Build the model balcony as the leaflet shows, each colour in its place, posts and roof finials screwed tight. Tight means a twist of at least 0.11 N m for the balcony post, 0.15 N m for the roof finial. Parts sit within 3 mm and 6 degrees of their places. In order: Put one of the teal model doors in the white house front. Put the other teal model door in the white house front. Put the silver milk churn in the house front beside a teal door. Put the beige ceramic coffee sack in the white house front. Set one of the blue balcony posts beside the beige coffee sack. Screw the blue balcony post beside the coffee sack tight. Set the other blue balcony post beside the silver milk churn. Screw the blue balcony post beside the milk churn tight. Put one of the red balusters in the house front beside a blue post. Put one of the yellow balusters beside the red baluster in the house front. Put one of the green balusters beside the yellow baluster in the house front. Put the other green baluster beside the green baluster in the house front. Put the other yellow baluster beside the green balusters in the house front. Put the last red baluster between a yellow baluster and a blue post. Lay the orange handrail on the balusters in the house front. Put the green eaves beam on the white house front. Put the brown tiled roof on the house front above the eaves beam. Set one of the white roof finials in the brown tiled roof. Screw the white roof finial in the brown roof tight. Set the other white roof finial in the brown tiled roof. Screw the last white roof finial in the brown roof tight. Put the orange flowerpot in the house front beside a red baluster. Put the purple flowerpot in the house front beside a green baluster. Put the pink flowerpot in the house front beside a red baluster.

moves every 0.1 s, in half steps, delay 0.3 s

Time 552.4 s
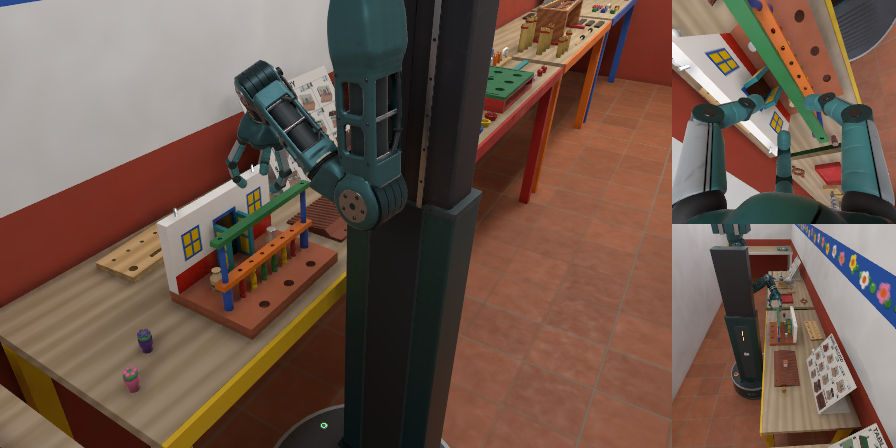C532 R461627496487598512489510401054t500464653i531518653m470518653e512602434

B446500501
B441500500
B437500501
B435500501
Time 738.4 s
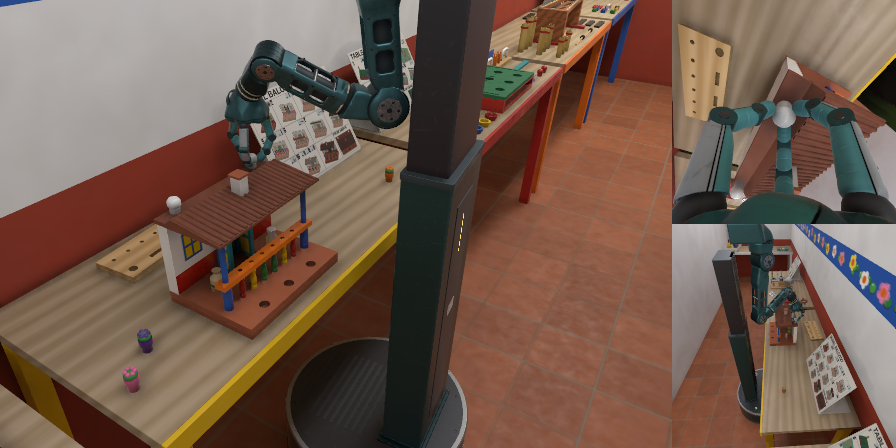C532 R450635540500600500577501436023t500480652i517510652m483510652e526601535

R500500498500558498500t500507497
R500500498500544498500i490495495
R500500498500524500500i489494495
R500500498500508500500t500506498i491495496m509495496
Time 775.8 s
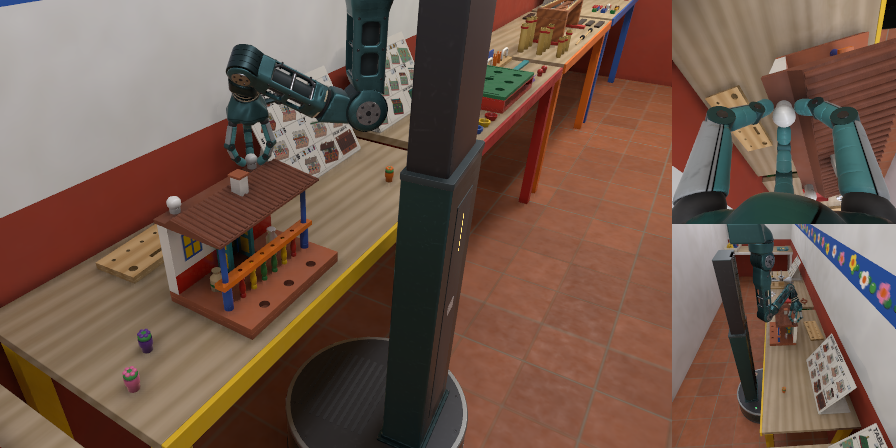C532 R450635540500600500521500402030t500476653i520512652m479512652e514603534

R502500500500418500500
R502500500500410500500
R500500500500412502500
R500500500498424502500
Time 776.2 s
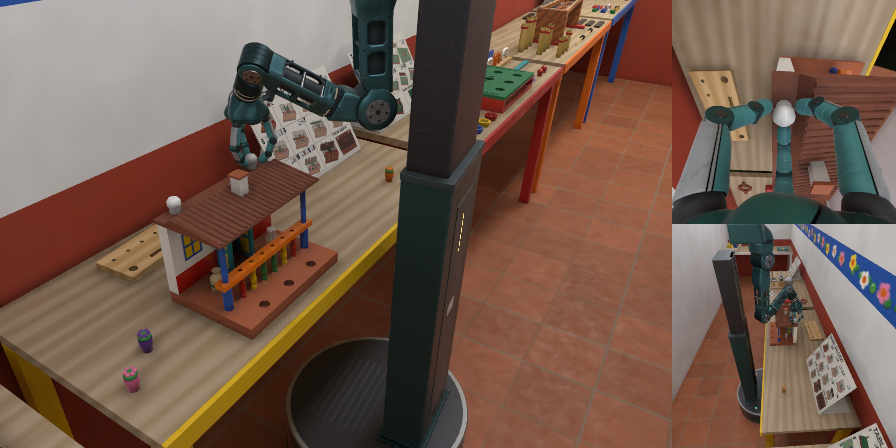C532 R451635540501600500558500418032t500475653i521512652m479512652e519602535

R498500500498442502500
R498500500500468502500
hold
hold
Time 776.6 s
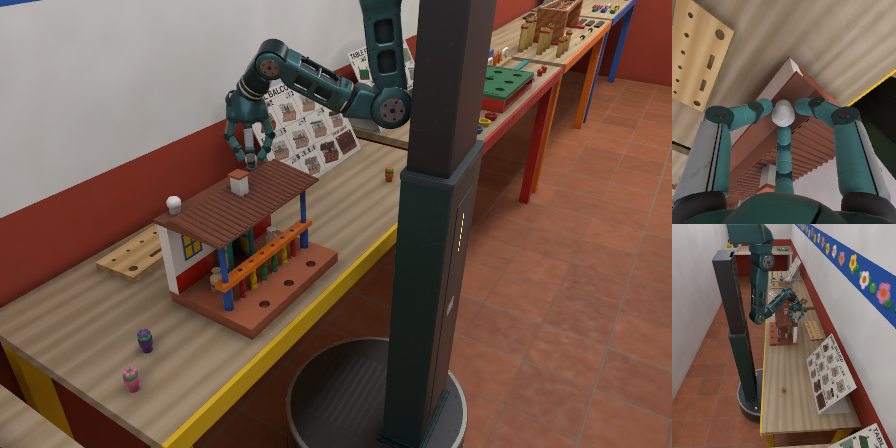C532 R451635540500600500594500466032t500475653i521512652m479512652e528601534

Rt500503500i498499500m502499500
Rt500505500i496498500m504498500
Rt500505500
Rt500505500i496497500m504498500
R500500500500502500500t500501500i499500500m504498500
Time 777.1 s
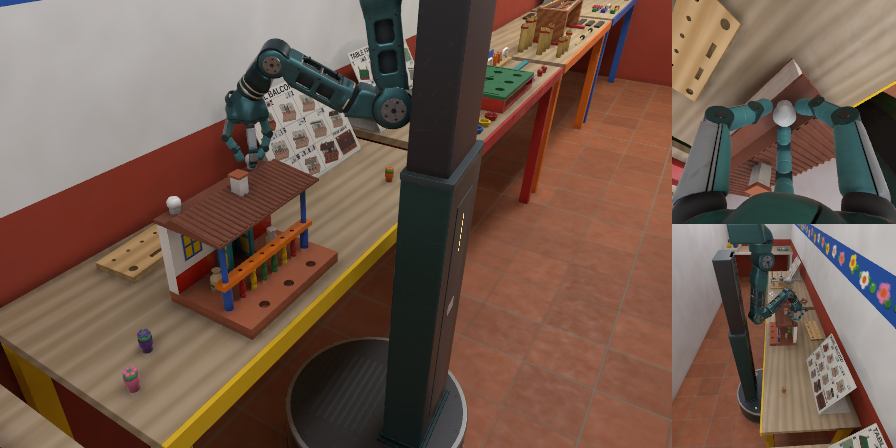C532 R450635540499600500597501474032t500476653i521512652m479512652e529601533

R500500500500516500500t500503498i496498498m503498498
R502502500500536498500t500506497i492496496m507496496
R500502500500552498500t500508497i491495496m507496496
R500500500500564500500
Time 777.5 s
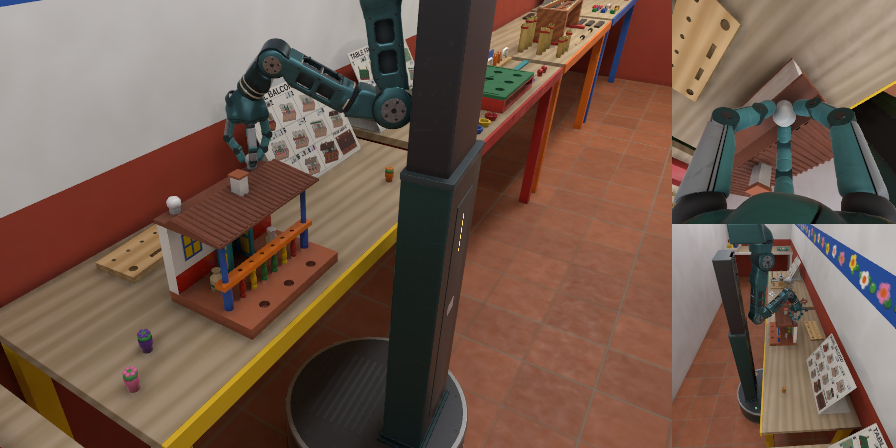C532 R450635540499600500596501474025t500480653i518511653m482510653e529601533

R500500500500568500500m507496497
R502500500500568500500t500508497i491495496m509495496
R502500498500570500500t500508496i490494495
R500500498500568498500t500509496m510494495
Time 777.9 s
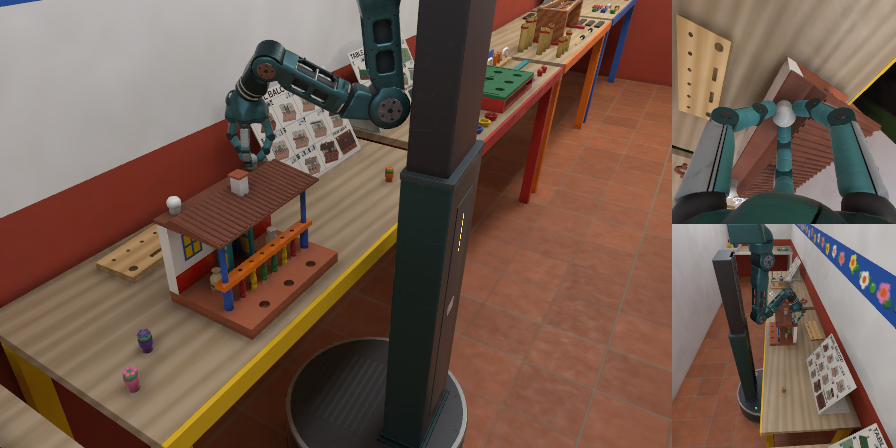C532 R450635540500600500581500441023t500480653i517510652m483510652e526601535

R500500498500556498500i490494495
R502498498500544500500
R502498498500524500500
hold
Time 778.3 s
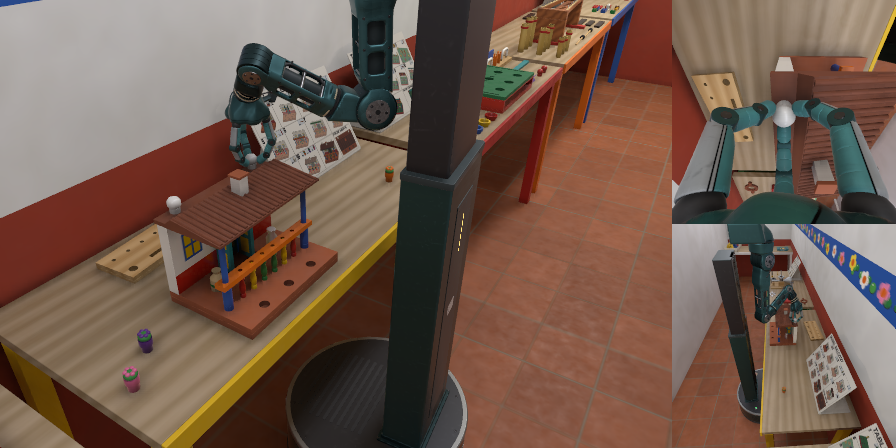C532 R450635540500600500541500409023t500480652i517510652m483510652e518602535

R500498498500500498500
hold
hold
Rt500507497i492495496m508495496
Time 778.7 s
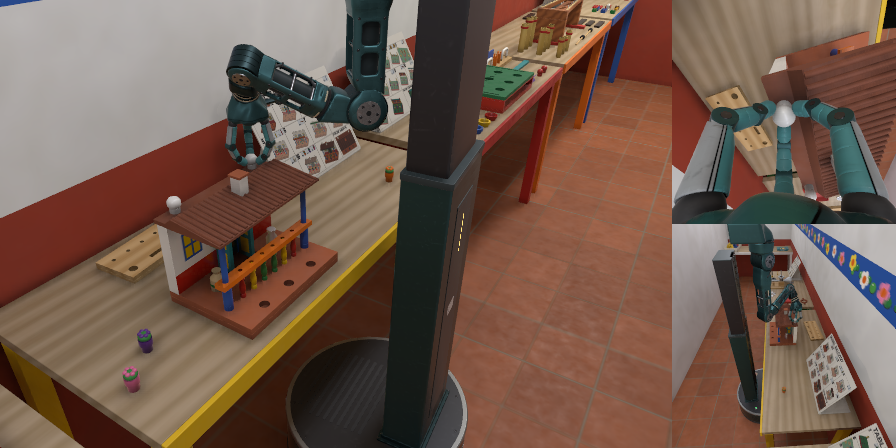C532 R450635540500600500521500402023t500480652i517510652m483510652e514603535

Rt500502499i497498499m503498499
Rt500499500i501500500m499500500
Rt500499500i501501500m499501500
Rt500499500i502501500m498501500
R500500500t500498500i502501500m498501500
Ri502501500m498501500
Rt500498500
hold
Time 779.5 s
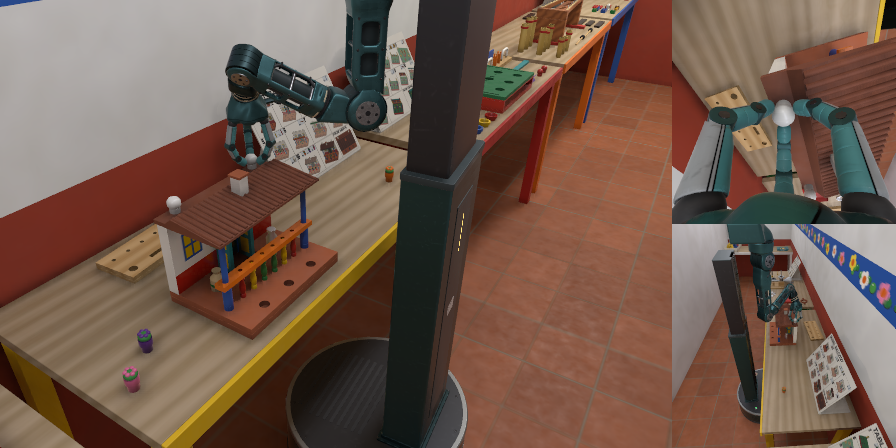C532 R450635540500600500521500402026t500478653i519511652m481511652e514603534

Ri501501500
R500500500500496500500
R500500500500478500500m499500500
R500500500500454500500
R500500500500432500500
R502500502500416502500
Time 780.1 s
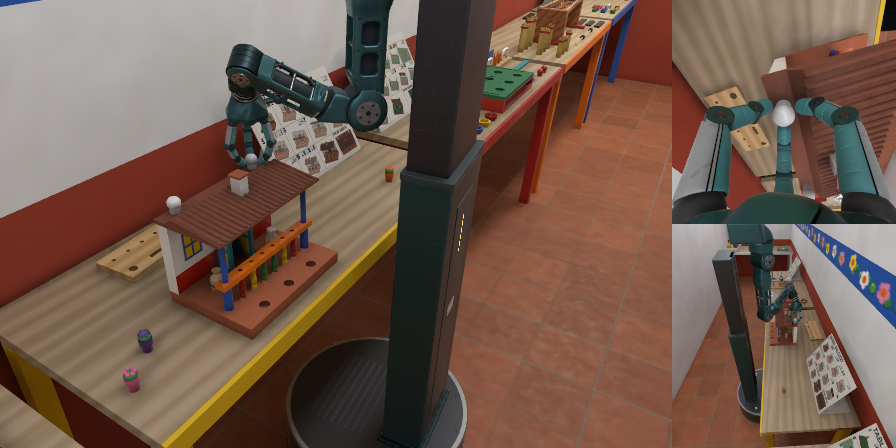C532 R450635540500600500524500403032t500475653i521512653m479512652e514603534

R502500502498410502500
R500500500498412502500
R498498500500426502500
R498498500500444502500
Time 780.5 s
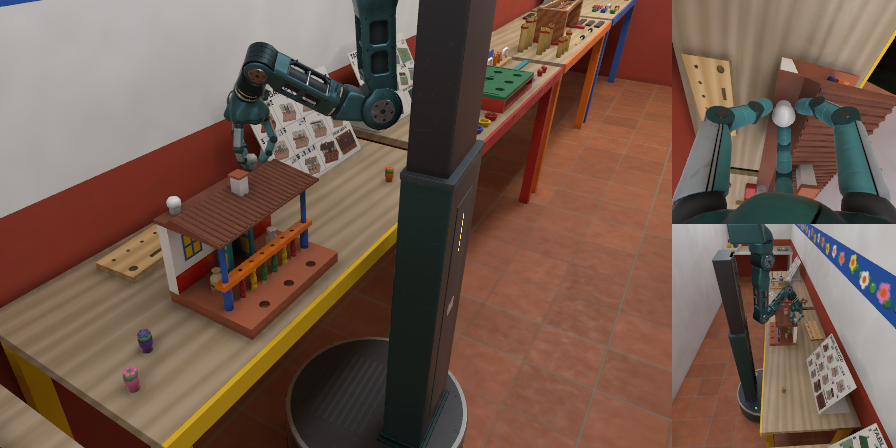C532 R450635540501600501565500424032t500475653i521512653m479512652e522602536

R500500500500468502500
hold
R500500500500498500500
Rt500504499i497499500m502499500
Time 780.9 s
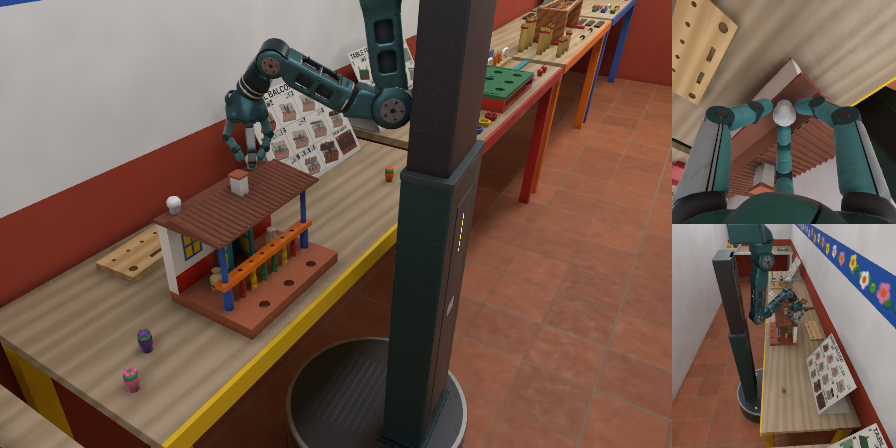C532 R450635540500600500596500472033t500475653i521512653m479512652e529601534

Rt500506499i496497500m504498500
Rt500506500
Rt500505500i495497500m504498500
R502500500500504500500t500501500i499499499m501500500
R502502500500518500500t500503498i494497497m505497498
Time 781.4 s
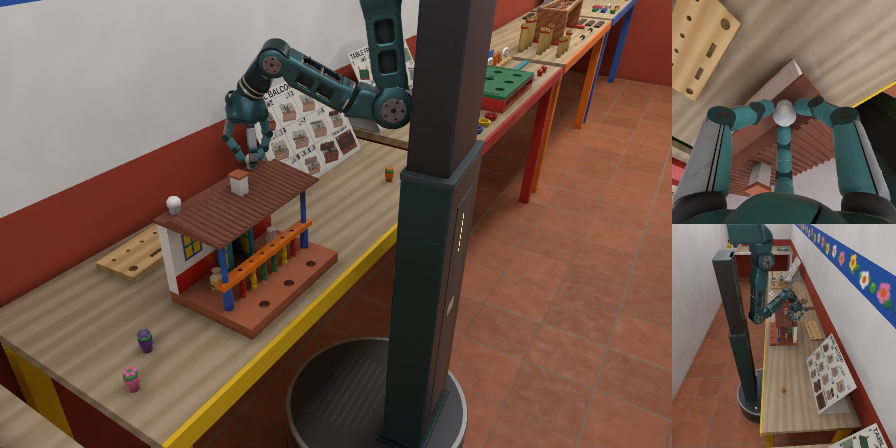C532 R450635540499600500597501475028t500478652i520511653m480511652e529601533

R502502500500534498500t500507496i490495495m509495495
R500500500500552498500t500510495i488493494m511494494
R500500500500564500500t500508497i491495496m508495496
R500500500500568500500t500508497i490494496m509495496
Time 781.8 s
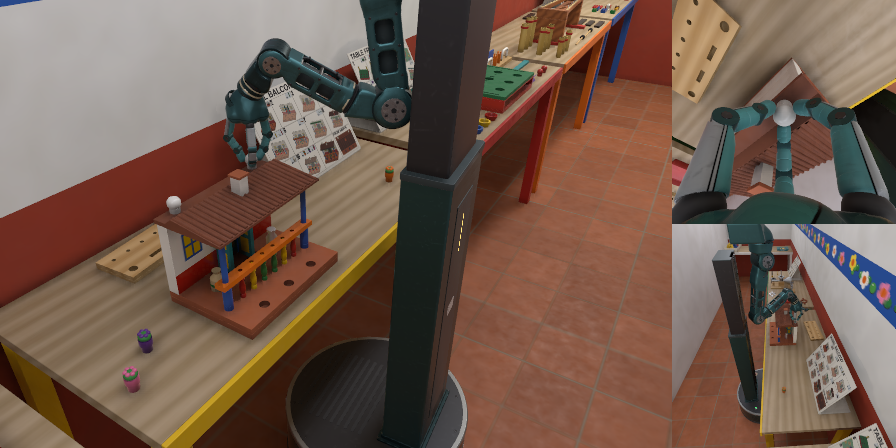C532 R450635540499600500595501469025t500480653i518511653m482510653e529601534

R500500500500568500500t500509496i490494495
R500500500500568500500m510494495
R500500500500568500500t500508497i491494496m509495496
R500498500500558498500t500509496i490494495m510494495
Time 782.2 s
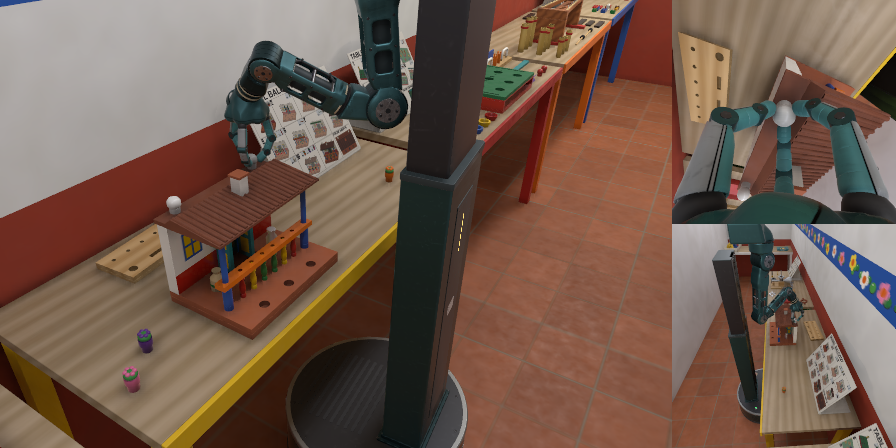C532 R450635540500600500572500431023t500480652i517510652m483510652e524602536

R500498500500544498500t500507497i492495496m507495496
R500500500500524500500t500502499i497498499m503498499
Rt500499500i501500500m499500500
Rt500499500m499501500
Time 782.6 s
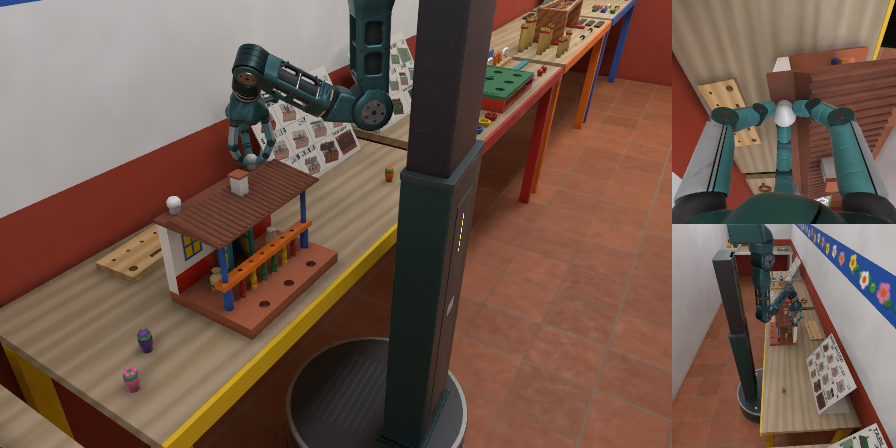C532 R450635540500600500531500405023t500481652i517510652m483510652e516603535

Rt500498500i501501500m498501500
Rt500498500i502501500m498501500
Rt500498500i502501500
hold
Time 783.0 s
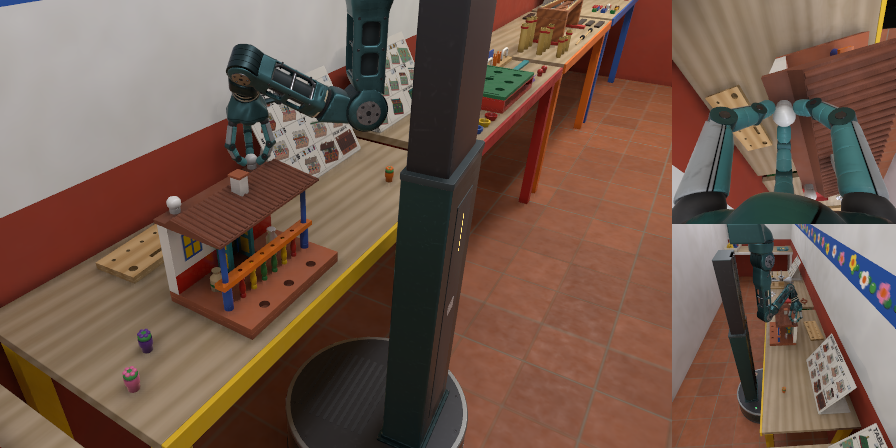C532 R450635540500600500521500402027t500478652i519511653m481511652e514603534

R500500500500496500500t500499500i501501500
R500498500500478500500t500499500m499501500
R500498500500454500500t500499500
R500500500500432500500
R502500500500418500500
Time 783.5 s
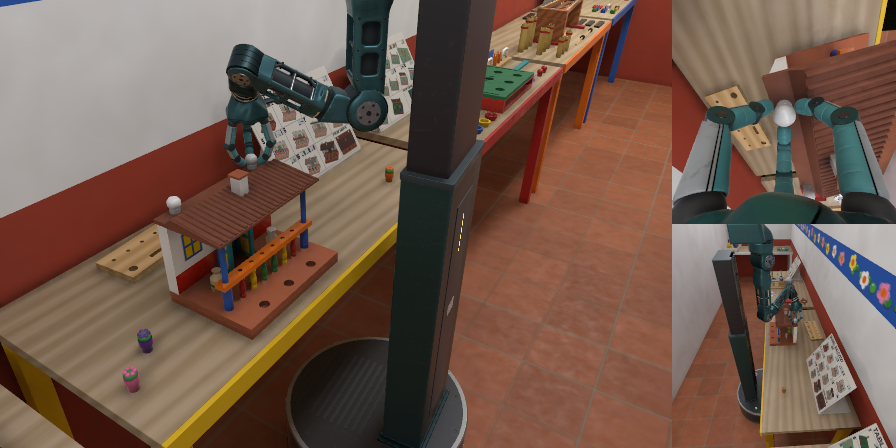C532 R450635540500600500525500403031t500476652i521512653m480512652e514603534

R502500500500410500500
R500500502500412502500
R500500502500426502500
R500500500500442502500
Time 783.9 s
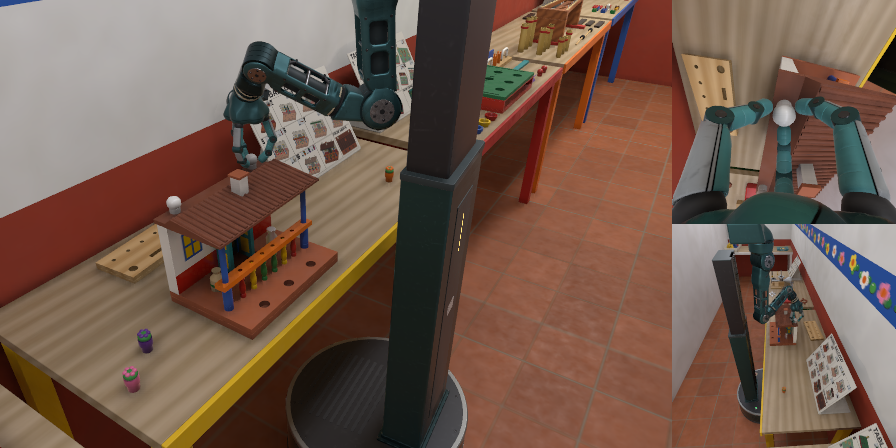C532 R450635540501600500564500423032t500476652i521512653m479512652e522602536

R500500500500466502500
hold
hold
Rt500503500i497498500m502499500
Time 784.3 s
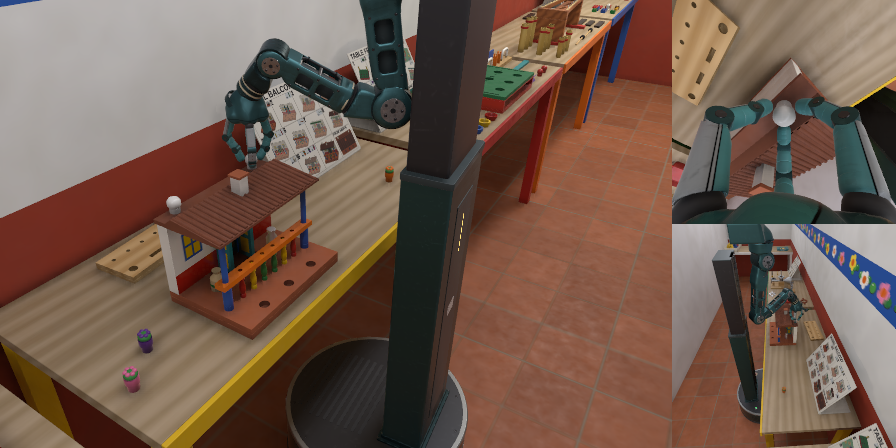C532 R450635540500600501595500470032t500476652i521512653m479512652e529601534

Rt500505500i495497500m504498500
Rt500505500
Rt500505500i495497500m504498500
R500500500500504500500t500501499i497498499m502499499
R500500500500518498500t500504498i493496497m506497497
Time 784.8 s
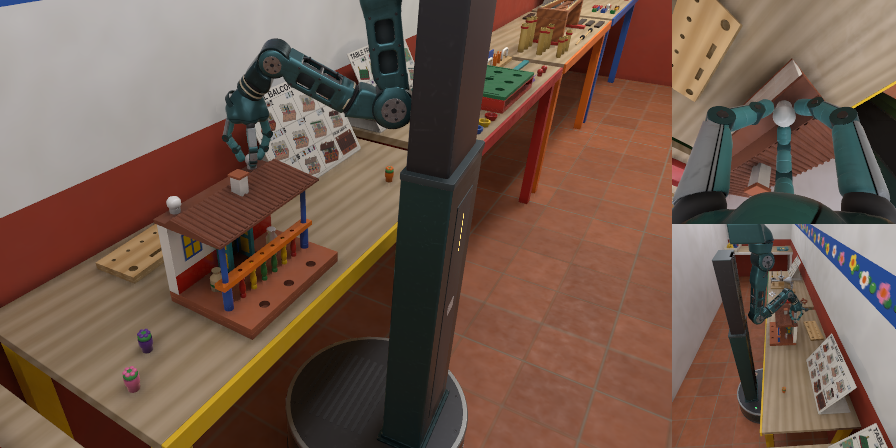C532 R450635540499600501597501475028t500478652i519511653m480512652e530601533

R500502500498534498500t500508496i489494494m510494495
R500500498500552500500t500509496i489493494m511494495
R500500498500564500500
R500500498500568500500
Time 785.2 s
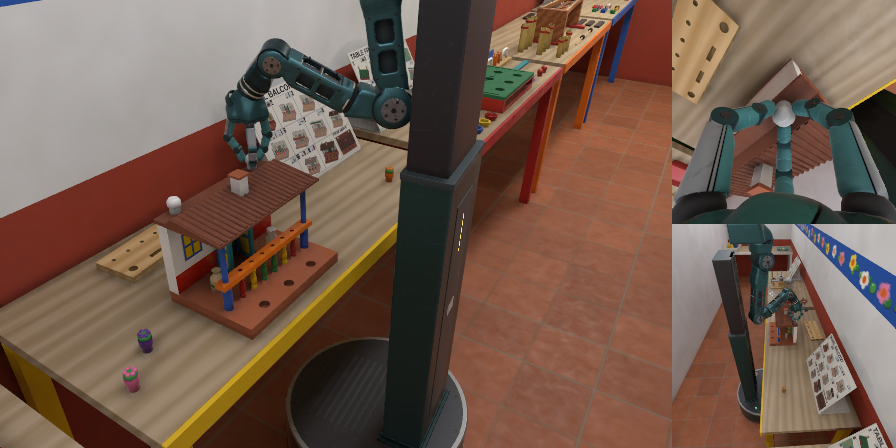C532 R450635540500600501595500469024t500479653i517510653m481511653e529601534

R500498498500568500500
R500498498500570500500
R500500498500568500500
R498500498502556500500
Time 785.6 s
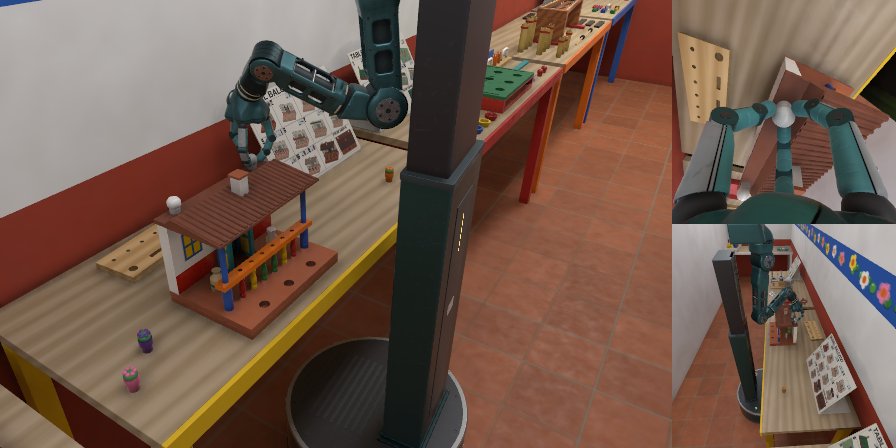C532 R450635540500600500572500431023t500480652i517510653m482510652e524602536

R500498498500544498500
R500498498500526498500
hold
hold
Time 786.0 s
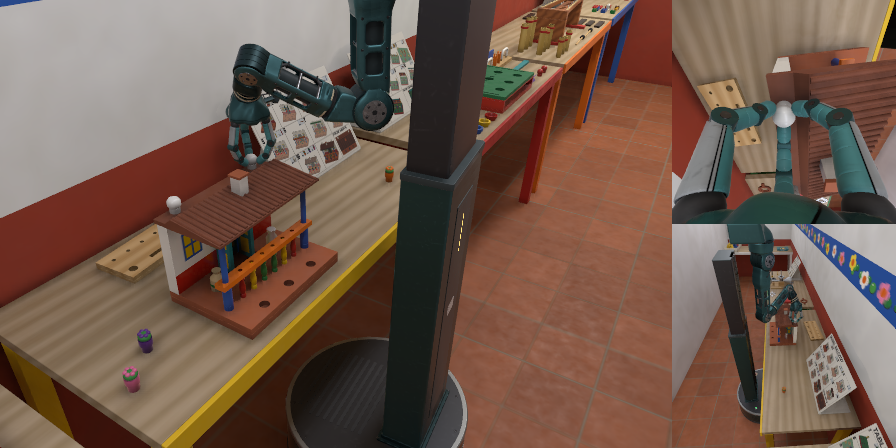C532 R451635540499600500536500407023t500480652i517510652m482510652e516603535

Rt500506498i492495496m508495497
Rt500502499i497498499m503498499
Rt500499500i501500500m499500500
Rt500499500i501501500m499501500
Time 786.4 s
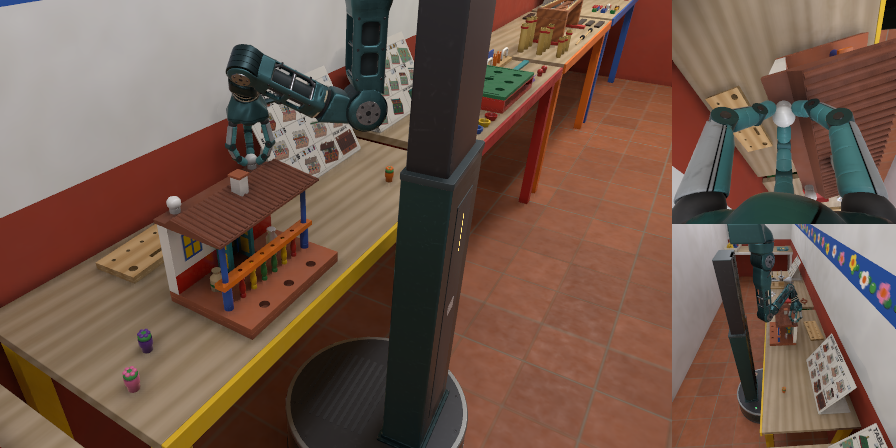C532 R451635540500600501521501402023t500480652i517510653m482510652e514603534

Rt500498500i502501500m498501500
Rm498501500
Rt500498500i502501500
hold
Ri502501500
hold
R500500500500496500500
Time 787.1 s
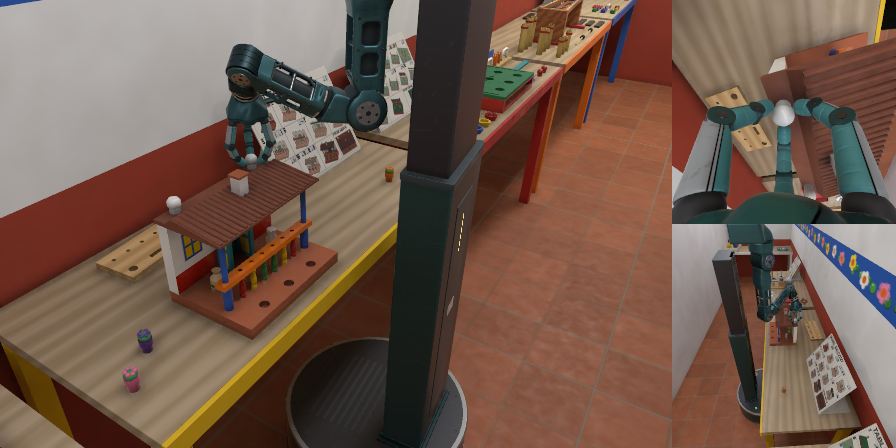C532 R450635540500600500521500402029t500477653i519511653m480512653e514603534

R498500500500478500500t500499500
R498500500500454500500m499500500
R500500500500432500500
R502500502500416500500
R502500502498410502500
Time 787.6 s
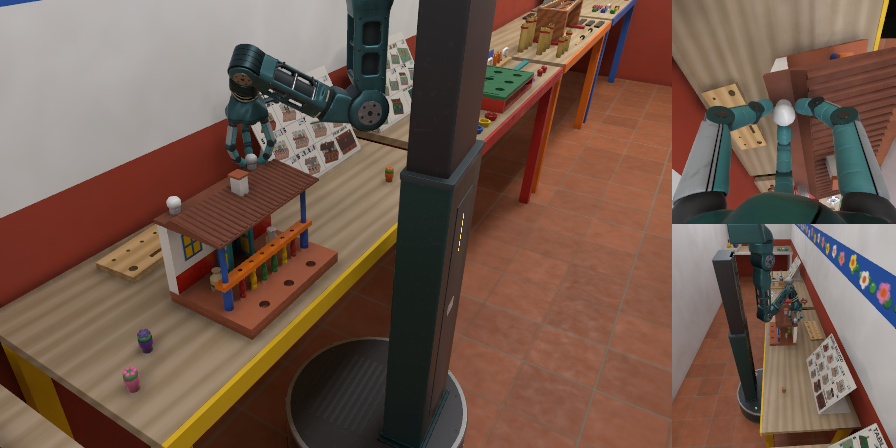C532 R450635540500600501532500405032t500476653i521512653m479512653e515603535

R502500500498412502500
R500500500500426502500
R498500500500442502500
R498500500500468502500
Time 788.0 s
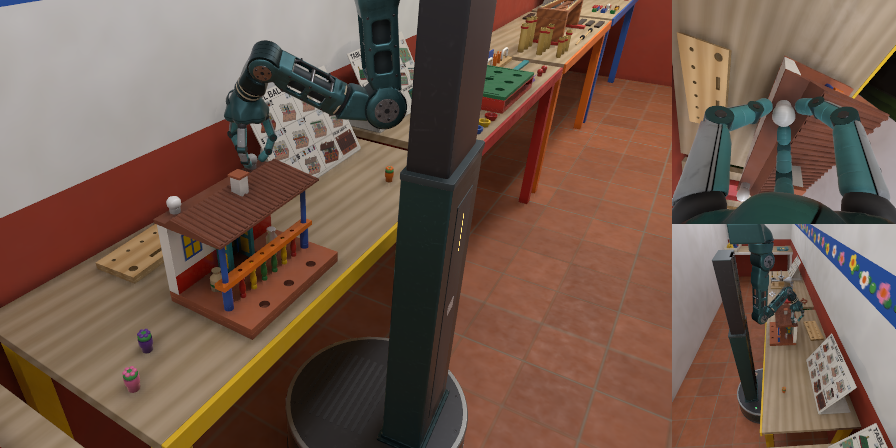C532 R451635540500600500582500442033t500475653i521512653m479512653e525602535

hold
hold
Rt500503500i496498500m503498500
Rt500506500i494497500m505497500
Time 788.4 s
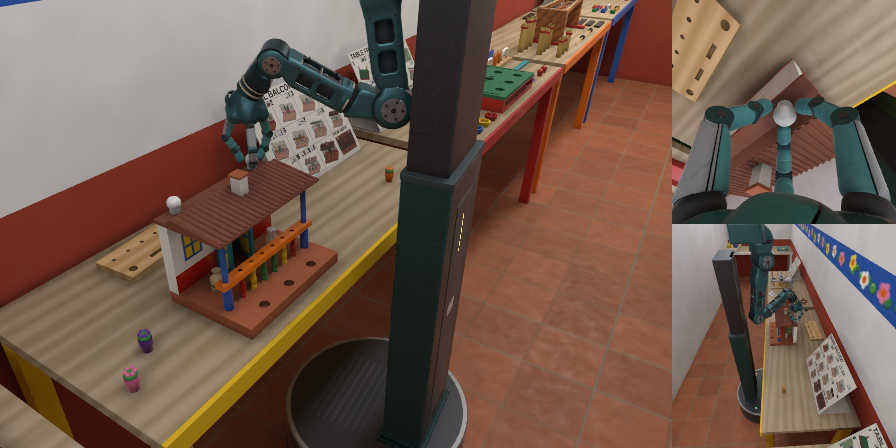C532 R450635540499600501597501474033t500475653i521512653m479512653e529601534

hold
Rt500506500i498499499m505497500
Rt500505498i492495496m506496497
Rt500514492i480488488m518489489
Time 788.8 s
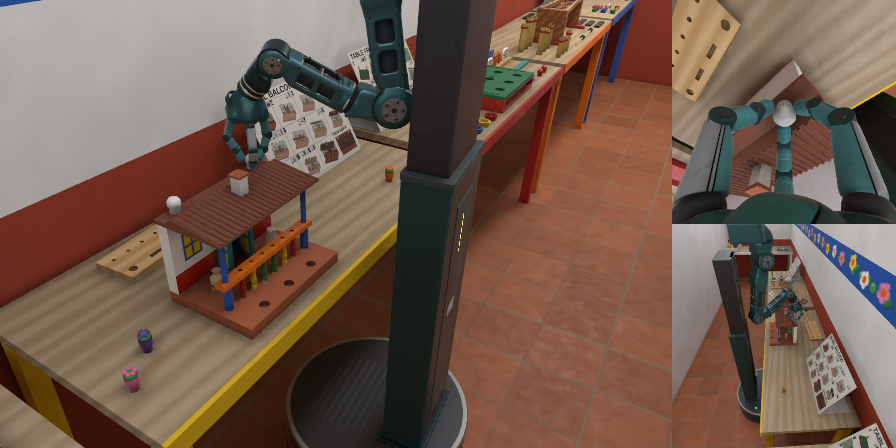C532 R450635540499600501597501474026t500479653i518511654m481511653e530601534

Rt500518490i474485484m524486485
Ri475486485m523487486
hold
hold
R500498500500512500500
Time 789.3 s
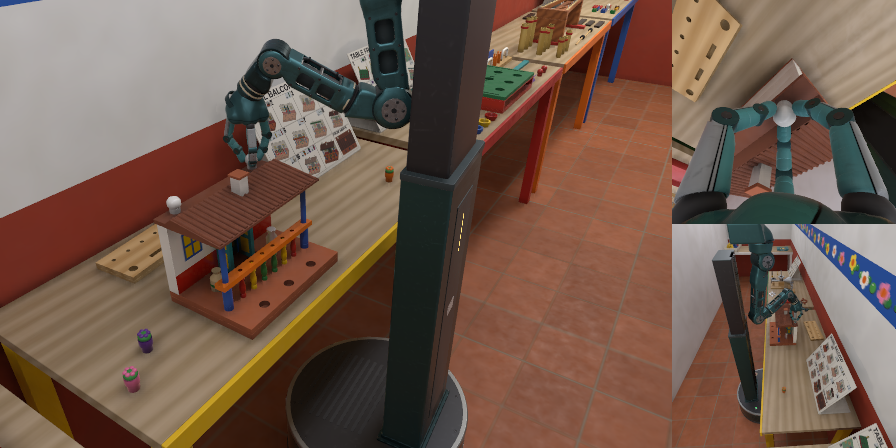C532 R450635540499600501597501474021t500481652i517510653m483510652e530601534

R500498500500524500500
R500498500500528500500
R502498500500528500500
R502498500500528500500
R502498500500530500500
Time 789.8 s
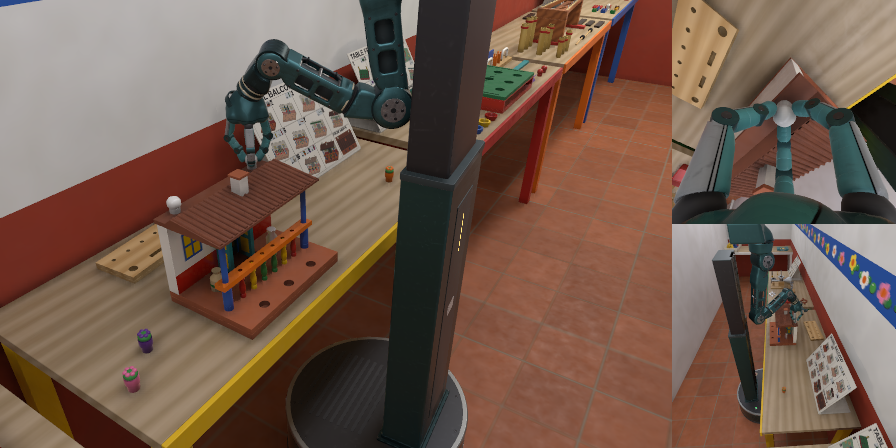C532 R450635540499600501593501463021t500481652i517510653m483510652e529601534

R502498500500530500500t500520490i473485483m525486484
R500498500500528500500t500517491i476486485m522488486
R500498500500528500500m522488486
R500498500500528500500m522488486
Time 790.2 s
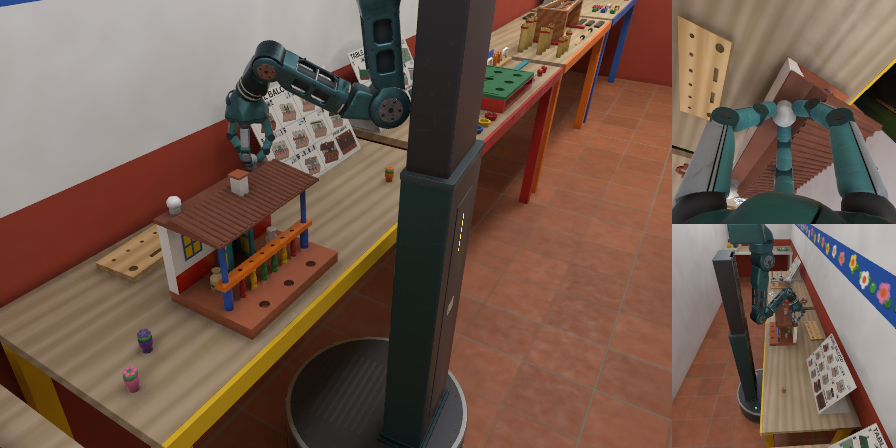C532 R450635540499600500583501444021t500481652i517510653m483510652e527601535

R500498500500530500500m522488486
R500498500500530500500m522488486
R500498498500528500500m522488486
R502498498500528500500
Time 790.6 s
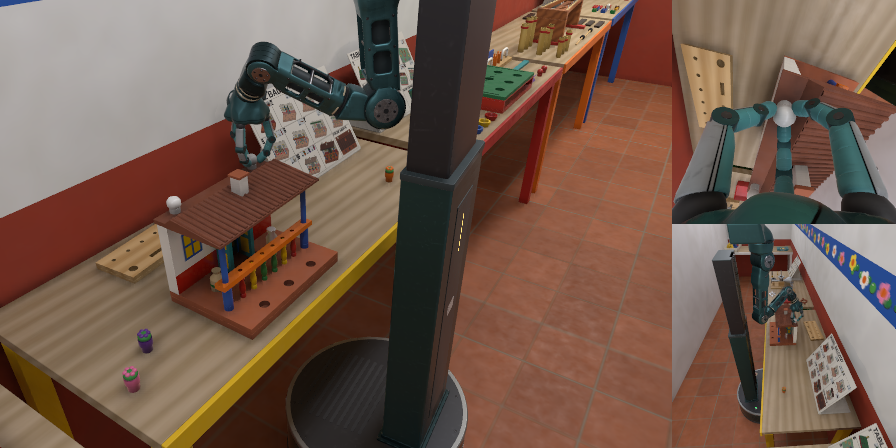C532 R450635540500600500569501427021t500481652i517510653m483510652e524602536

R500498500500528500500t500518491i475485484m524487485
R500498500500528498500t500521489i472484481m527486482
R500498498500530500500t500519490i473485483m525486484
R500498498500530500500t500517492i476486486m522488487
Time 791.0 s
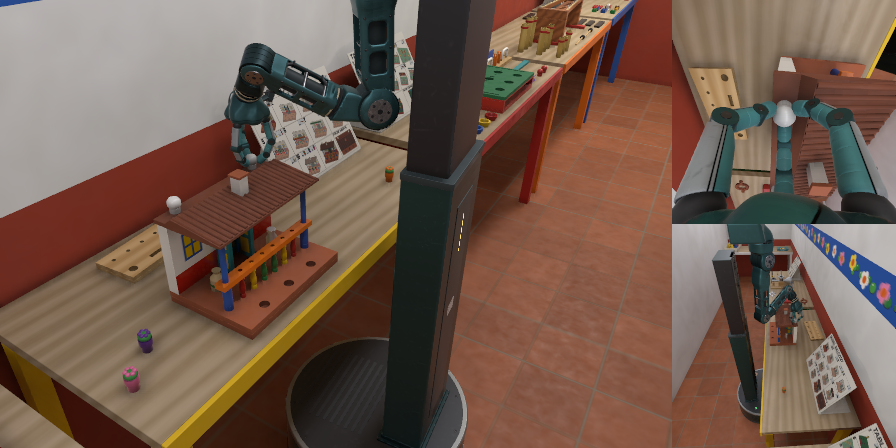C532 R450635540499600500551501414021t500481652i517510653m483510652e520602536

R500498500500528500500t500518491i475486484m524487485
R500498500500526500500t500521489i472484481m526486482
R500498500500516500500t500519490i473485483m525486484
Rt500517491i476486485m522488486
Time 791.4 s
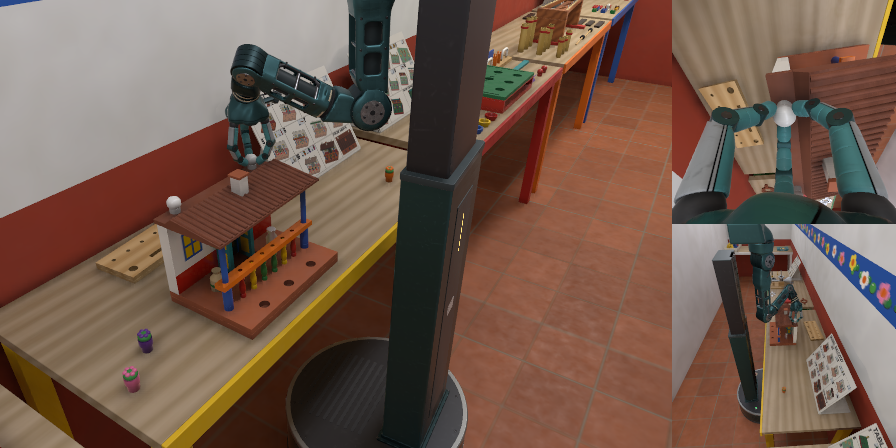C532 R450635540500600500531500405021t500481652i517510653m483510652e516603535

Rm522488487
R500498500500500500500m522488486
Rt500513494i482489490m517491490
Rt500504498i493496497m506497497
Rt500499500i501500500m499500500
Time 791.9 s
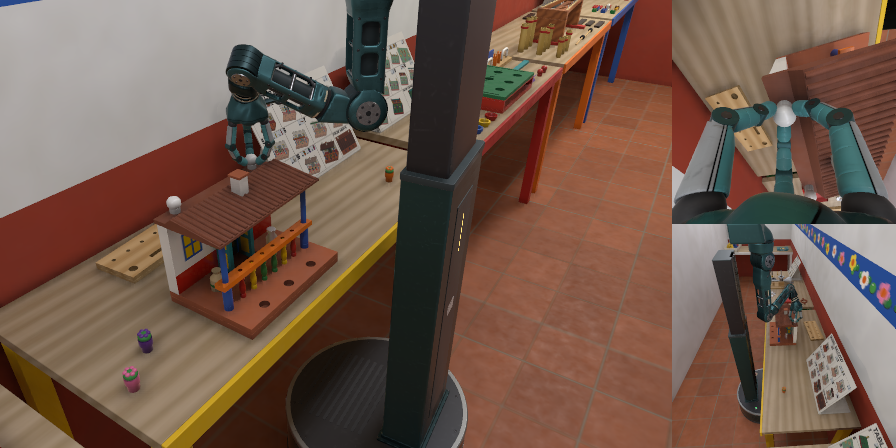C532 R450635540500600500521500402021t500481652i517510653m483510652e514603534

Rt500499500
Rt500498500i501501500m499501500
Rt500498500i501501500m498501500
Rt500497499i502501499m497501499
Rt500498500
Ri502501500m499501500
hold
R500500500500496500500t500499500
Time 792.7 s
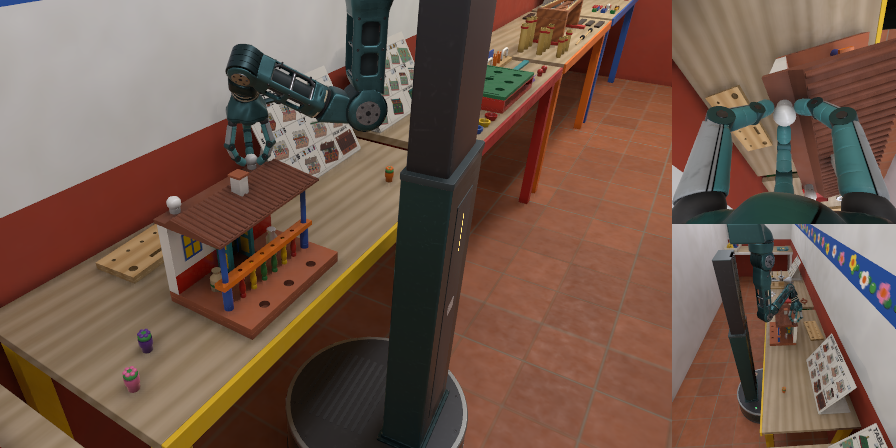C532 R450635540500600500521500402029t500477652i520512653m480512652e514603534

R500500500500478500500
R502500498500454500500
R502500498500432500500m499500500
R502500500500418500500
R502500502500410500500
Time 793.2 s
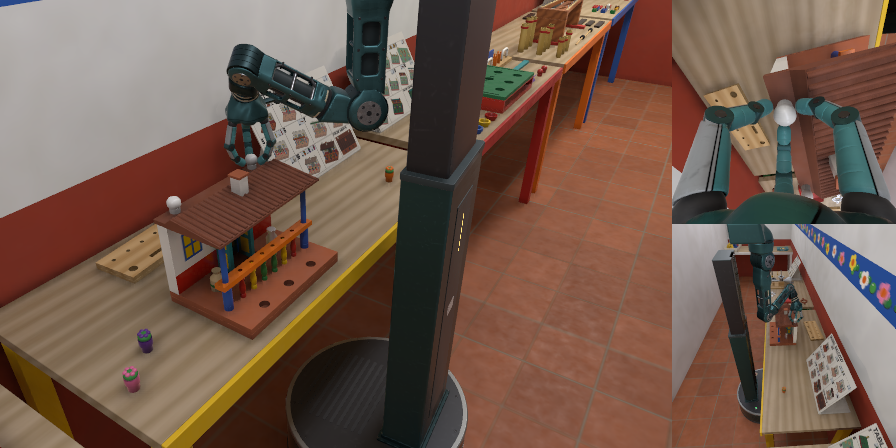C532 R450635540500600500524501403032t500476652i521512653m479512652e515603535

R500500500498412500500
R500500500498424502500
R500500500500442502500
R500498500500468502500
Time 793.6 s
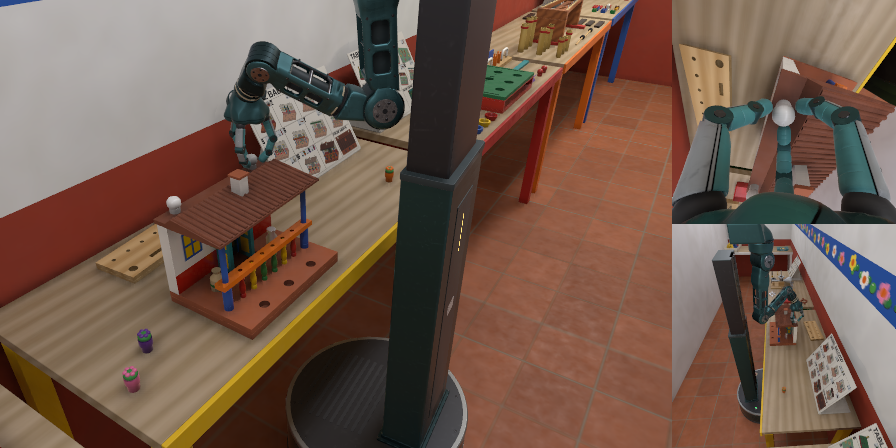C532 R451635540501600501577500436033t500475652i522512653m478512652e524602536

hold
hold
Rt500502500i497498499m502499500
Rt500504500i495497499m504498500
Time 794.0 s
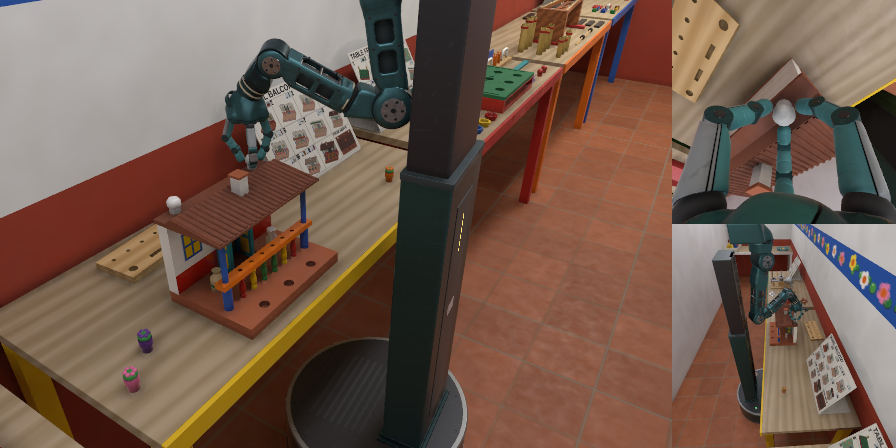C532 R450635540500600500597500474033t500475652i522512653m478512652e529601534

hold
Rt500504500i496498500m504498500
Rt500499500i501500500m504498500
Rm502499500
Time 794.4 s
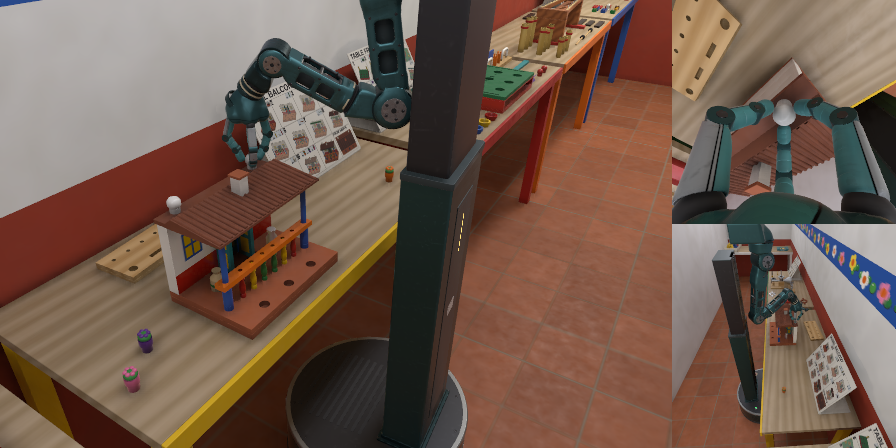C532 R450635540499600500597501474027t500478652i519511652m481511652e529601533

Rt500509496i488493494m511494494
Rt500518492i478487487m520488487
Rt500516493i480488489m519489489
Rt500517492i478487487m521488487
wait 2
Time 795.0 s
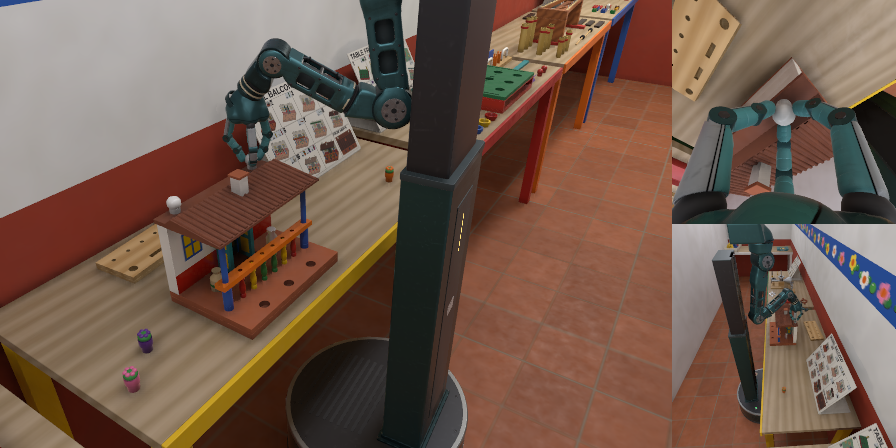C532 R450635540500600500597501474022t500480652i517510652m484509652e530601533

R500500502500512500500
R500500502500524500500
R498500500500528500500
R498500500500528500500
R500500500500528500500
R500500500500530498500
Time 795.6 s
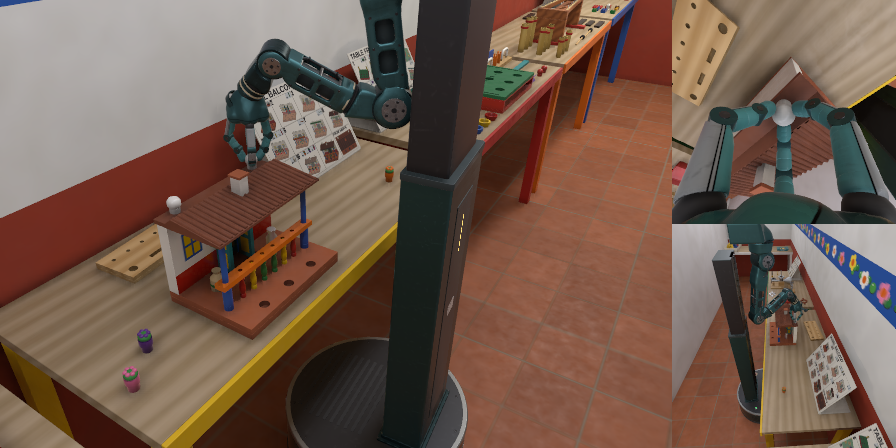C532 R450635540499600500594501466022t500480652i517510652m484509652e529601534

R498500500500530498500
R500500502500528500500
R500500502500528500500i478488487
R500500502500528500500
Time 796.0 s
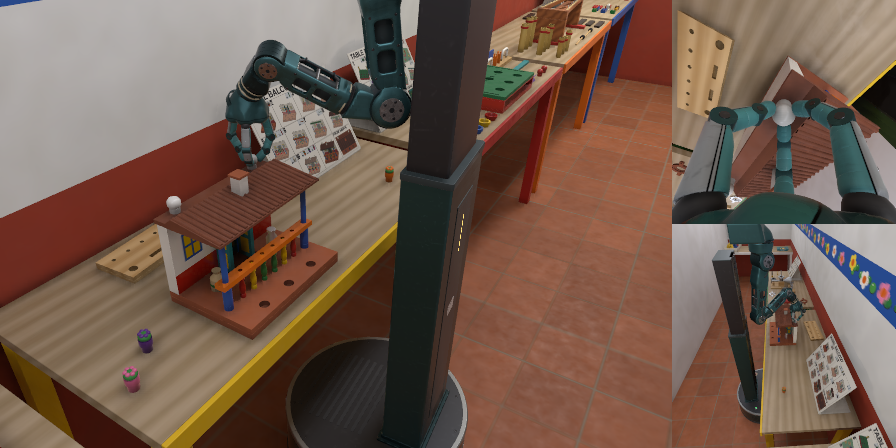C532 R450635540500600500584500446022t500480652i517510652m484509652e527601535

R500500502500530500500
R500500502500530500500t500518491i477487486m522487486
R500500502500528498500t500521489i474486483m525486483
R500500502500528498500t500518491i477487486m522487486
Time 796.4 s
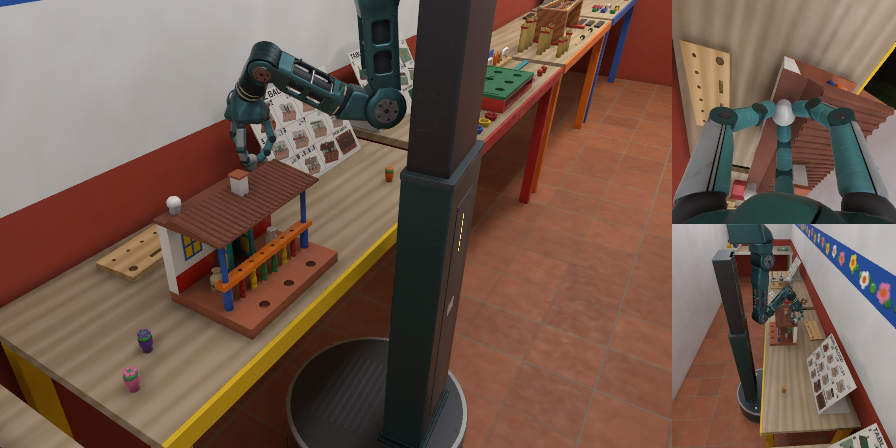C532 R450635540499600500571500429022t500480652i517510652m484509652e524602536

R500500502500530500500t500520490i474486484m525486484
R500500500500528500500t500523488i471484481m527484481
R500500502500528500500t500524487i470484479m528483480
R500500502500528498500t500522489i473485482m526485483
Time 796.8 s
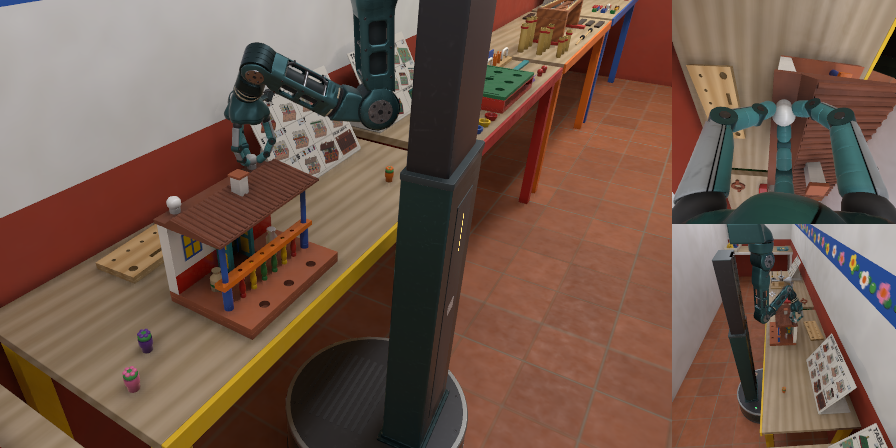C532 R450635540500600500553500415021t500480651i517510652m484509652e520602535

R500498502500528498500t500518491i477488486m522487486
R502498502500528500500t500520489i474486483m524486484
R502498502500518500500t500517492i478489487m520488488
Rt500519490i475487485m523487485
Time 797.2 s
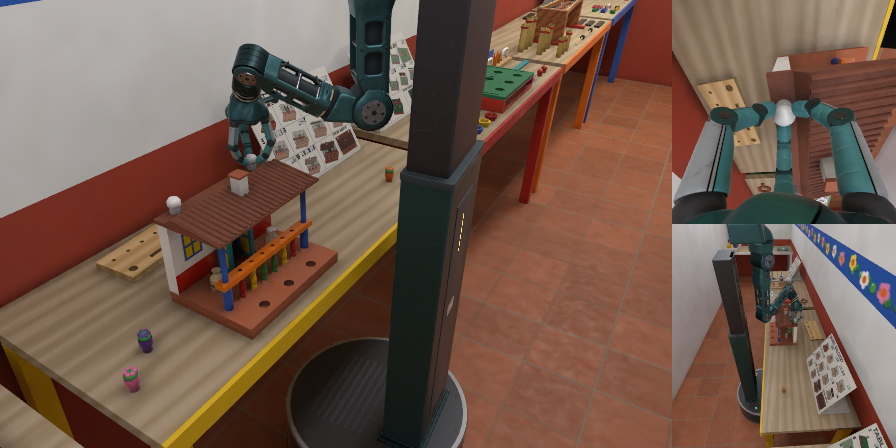C532 R450635540500600500534500406021t500481651i517510652m484509652e516603535

Rt500518491i476488486m522487487
Rt500519490i475487484m523486485
Rt500516493i479489489m519489489
Rt500505498i493496497m507496497
